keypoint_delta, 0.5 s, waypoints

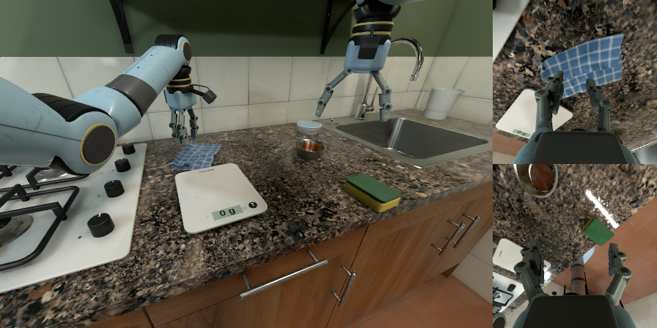R 228 119 431, 0 100 0, 91 0 -41, 104. L -177 216 562, -1 100 8, 43 -7 90, 41. Head 24 29. Camera 289, 0 48 88, 100 0 0

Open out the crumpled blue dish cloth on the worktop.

R500500500499499501499499501 L494518503477505454524497511
